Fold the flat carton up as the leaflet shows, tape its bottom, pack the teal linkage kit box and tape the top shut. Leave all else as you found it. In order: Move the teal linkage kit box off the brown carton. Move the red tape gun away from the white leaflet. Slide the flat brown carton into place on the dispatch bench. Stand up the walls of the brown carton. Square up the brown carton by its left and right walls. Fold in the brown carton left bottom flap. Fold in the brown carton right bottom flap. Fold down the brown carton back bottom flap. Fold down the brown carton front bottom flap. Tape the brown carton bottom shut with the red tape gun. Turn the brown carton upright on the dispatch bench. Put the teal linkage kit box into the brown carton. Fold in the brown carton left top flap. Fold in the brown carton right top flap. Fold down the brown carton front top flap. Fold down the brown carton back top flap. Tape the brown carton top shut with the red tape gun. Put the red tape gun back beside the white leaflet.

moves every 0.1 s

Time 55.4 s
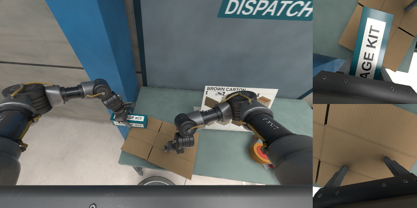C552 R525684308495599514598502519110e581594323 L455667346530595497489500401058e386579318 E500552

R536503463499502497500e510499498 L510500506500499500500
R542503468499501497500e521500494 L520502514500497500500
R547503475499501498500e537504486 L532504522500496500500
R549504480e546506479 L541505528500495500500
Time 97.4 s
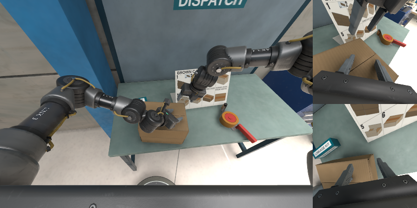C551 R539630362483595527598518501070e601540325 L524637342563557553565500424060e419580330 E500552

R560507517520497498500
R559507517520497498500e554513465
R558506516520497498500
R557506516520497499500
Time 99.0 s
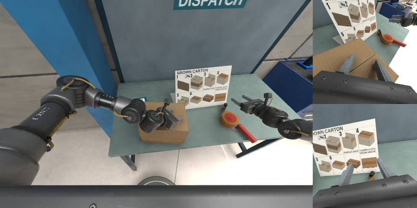C551 R627641375477533591596495527070e649570272 L524637341563557553565500424060e419580330 E500552

R532527462504495500500e502515485
R524528456500496500500e504513480
R518529452497496501500e504510479
R514530450496496501500
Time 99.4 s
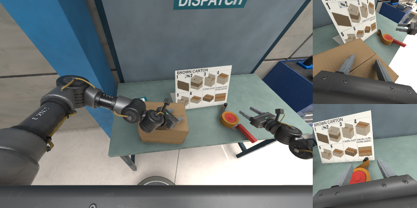C551 R636652358471533590595495532070e650575265 L524637342563557553565500424060e419580330 E500552

R512530450495496501500
R512531450494496500500
R513530450494496500500
R512529451495496500500
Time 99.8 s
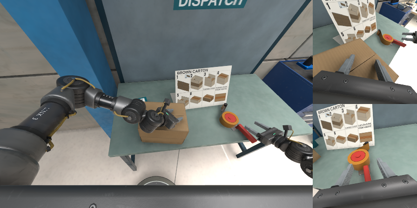C551 R641663337466539586593498537070e651578259 L524637342563557553565500424060e419580330 E500552

R509524460496497501500
R506518470496498501500
R503510484
hold
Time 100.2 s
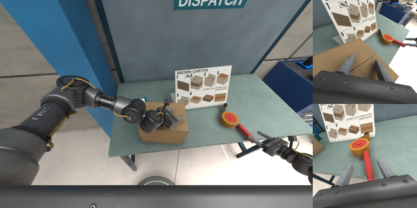C551 R644669327464542583592500540070e650582256 L524637342563557553565500424060e419580330 E500552

hold
hold
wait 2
R501501501
R501502502
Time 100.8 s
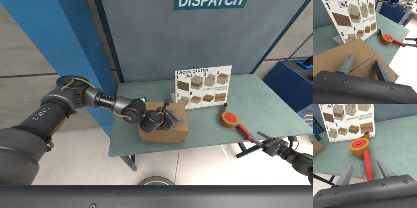C551 R644669327464542583592500539070e650582256 L524637342563557553565500424060e419580330 E500552

hold
hold
hold
R499509506500499500500
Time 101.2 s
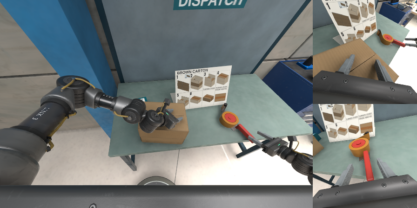C551 R644670327464542583592500540070e650582256 L524637342563557553565500424060e419580330 E500552

R498518511
R496525515
R497526515
R497525514
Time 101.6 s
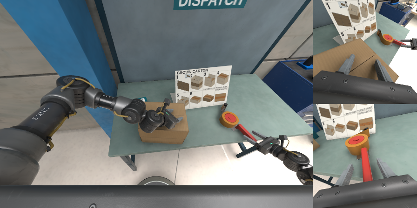C551 R643678332463542583591500541070e645592259 L524637341563557553565500424060e419580330 E500552

R498522512
R499514508500500499500
hold
hold
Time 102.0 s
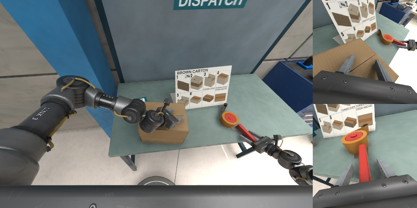C551 R642683334463542583591500541070e641600261 L524637342563557553565500424060e419580330 E500552

R500501501500500500460
R500501501500500500460
R500501501500500500460
R500500501500500500460
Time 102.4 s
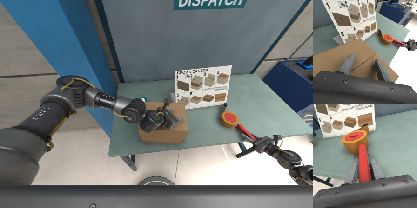C551 R642683334463542583591500541037e641600261 L524637342563557553565500424060e419580330 E500552

R500500501499500500463
hold
R500501501
hold
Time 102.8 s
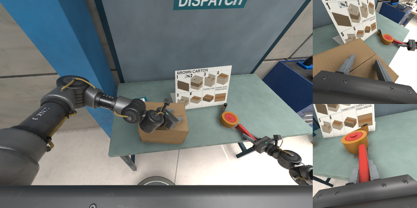C551 R642683334463542583591500541022e641600261 L524637342563557553565500424060e419580330 E500552

hold
R499488502499499501500
R496475503499498501500
R484464510498494505500
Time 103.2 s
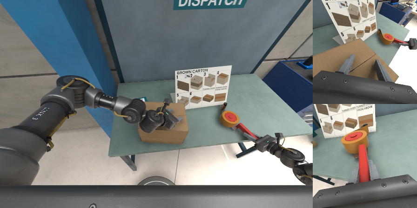C551 R642680334463544581591500542022e644593261 L524637342563557553565500424060e418580330 E500552

R469461516498489510500
R458462521496486513500
R456463523495485514500
R454464524495486515500
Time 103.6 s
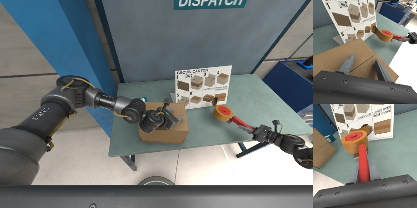C551 R626665342442544568580517557022e649580265 L524637342563557553565500424060e419580330 E500552

R456464523495486515500
R456462523493486514500
R457459522491486513500
R459455521488487511500
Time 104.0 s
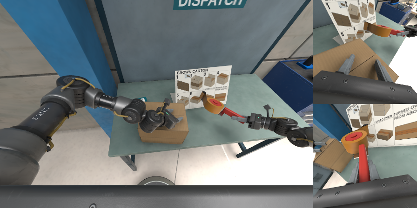C551 R610651350424541550564537568022e648572271 L524637342563557553565500424060e419580330 E500552

R463453519486489509500e500478511
R468451517484490506500
R472450515483491505500
R475449514483492504500
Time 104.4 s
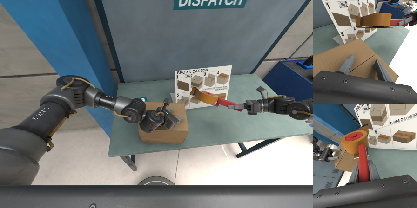C551 R598633355416546529553555565022e648561277 L524637342563557553565500424060e419580330 E500552

R476451513482493504500
R475450514481493503500
R476452513481493503500
R474455512481493502500
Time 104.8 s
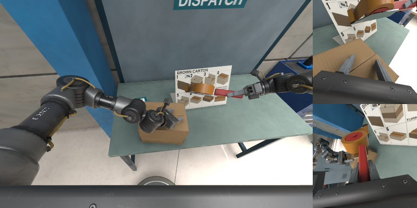C551 R589614359414550508546571553022e643550287 L524637342563557553565500424060e419580330 E500552

R473459510481494502500
R471464507480495501500
R471469505480496500500
R470474502480497499500
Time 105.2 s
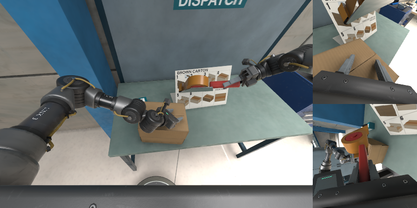C551 R578601361415551489545582535022e635541298 L524637342563557553565500424060e419580330 E500552

R469478501481498499500
R468481499480498499500
R468481498480498499500
R466481498480498498500
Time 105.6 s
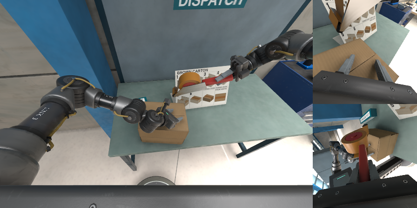C551 R566594360418550473548587513022e625537307 L524637342563557553565500424060e419580330 E500552

R463481498481498497500
R455484497485498496500
R447487496489499495500
R442490494494499495500
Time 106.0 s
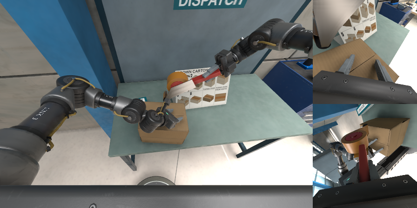C551 R551589359422550463555584498022e616534315 L524637341563557553565500424060e419580330 E500552

R441492494498500494500
R441492495500500494500
R442492495500500494500
R442493495499499494500
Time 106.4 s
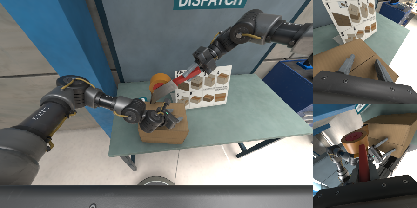C551 R525586356429559462565576497022e607533320 L524637342563557553565500424060e419580330 E500552

R442494495499500494500
R441494495500500494500e461491515
R441493494500500494500e458490514
R442494493500500492500
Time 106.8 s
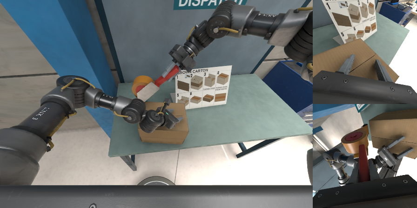C551 R502584353436567461573568496022e592530326 L524637342563557553565500424060e419580330 E500552

R444496492499500490500
R447501489499500487500
R450505485499500484500
R456509483499500482500
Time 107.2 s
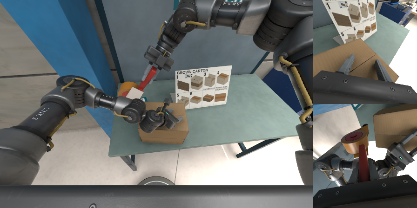C551 R482585348452578461586551495022e569524329 L524637341563557553565500424060e419580330 E500552

R460510482499500482500
R467513485499500483500
R474516489499500484500
R484517495499500487500
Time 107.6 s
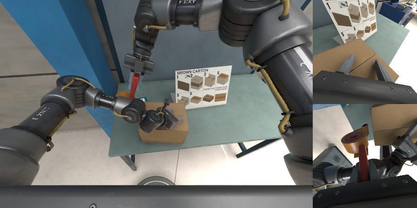C551 R471589342470586459595530495022e542519326 L524637342563557553565500424060e419580330 E500552

R492517499500500490500
R499511502500500495500
R501505502
hold
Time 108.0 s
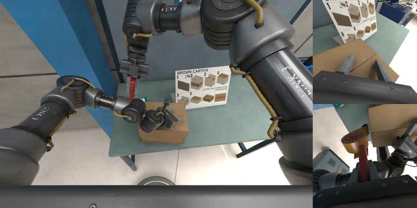C551 R469594341479589459598521495022e532520323 L524637341563557553565500424060e419580330 E500552

hold
hold
R505499501
R510499501
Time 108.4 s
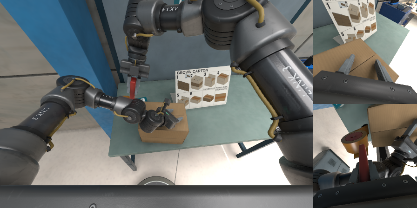C551 R470594341479589459598521495022e533520324 L524637342563557553565500424060e419580330 E500552

R514499501
R514499501
R513499501
R512499501
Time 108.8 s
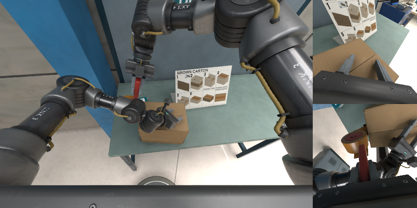C551 R474594341477588459597524495022e539520326 L524637341563557553565500424060e419580330 E500552

R510493501
R507487500
R505481500
R505480500
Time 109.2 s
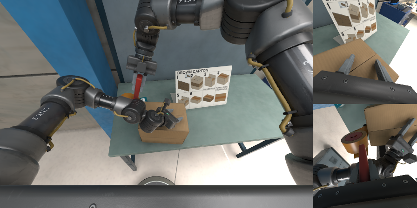C551 R475589341475588459597525495022e543517325 L524637341563557553565500424060e419580330 E500552

R505480501
R505481501
R507484501
R511487500500501497500
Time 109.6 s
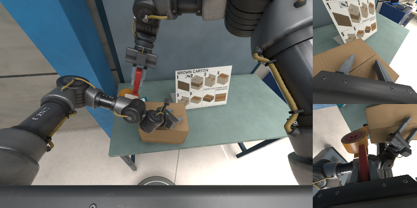C551 R476582341475588459597525496022e542513323 L524637342563557553565500424060e419580330 E500552

R516492500
R519497499500500498500
R521502500499500498500e512493499
R521504500
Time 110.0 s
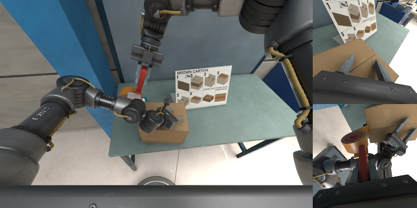C551 R481580341471587460595530496022e550512324 L524637342563557553565500424060e419580330 E500552

R516505500
hold
R506506499
R503507500
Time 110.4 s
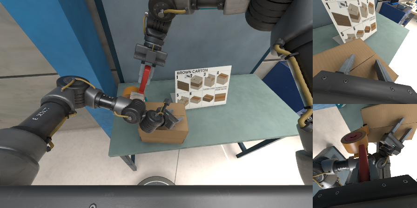C551 R483580341472587460596528495022e552510324 L524637342563557553565500424060e419581330 E500552

hold
R506507502499500497500
R514507501
R520506500499501498500 L501504496
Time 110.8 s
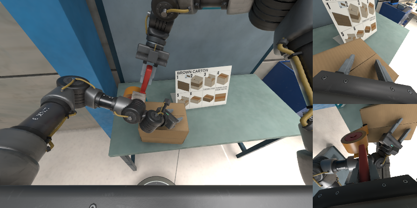C551 R486580341472587459596529496022e554510324 L524637342563557553565500424060e419581330 E500552

R523505500499501498500 L500496486
R522505500499500499500 L499492472498501502500e510491504
R521504499500500499500 L496490457498502502500e517489504
R519504498500500499500 L489492454498505505500e519483506
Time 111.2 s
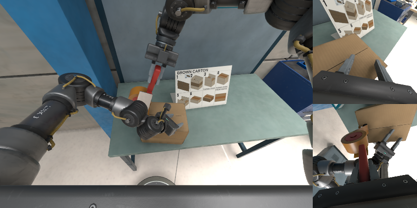C552 R493580340470586460595531495022e563510323 L522634329562560551563500423060e421578330 E500552

R519504497 L479494463497509510500
R518504498500500499500 L471495477496512513500
R518504499 L466496485495512515500
R519505500499500500500 L464497487494513516500
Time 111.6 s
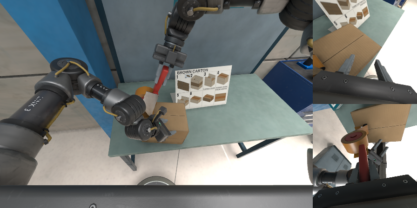C551 R500580340469586460595532495022e570510323 L512632319558572539550506414060e423565333 E500552

R521505499499500500500 L465496487494513517500
R524505498500500501500 L465496487494514516540
R528505498500500501500 L465496490495514516540
R529505498500500501500 L464497497495513516540e479470496
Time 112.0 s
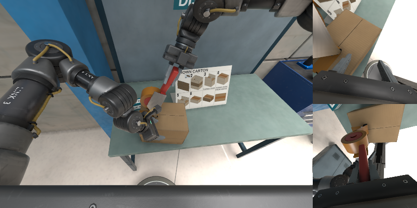C551 R509580340465585460593536495022e580511322 L498631315548585524533508406085e418552333 E500552

R528505499499500501500 L461498504494513516532e475471494
R528506499500500501500 L459498510494514516500
R528506498500500502500 L458499513494514516500
R531506498500500502500 L461499518495514515500
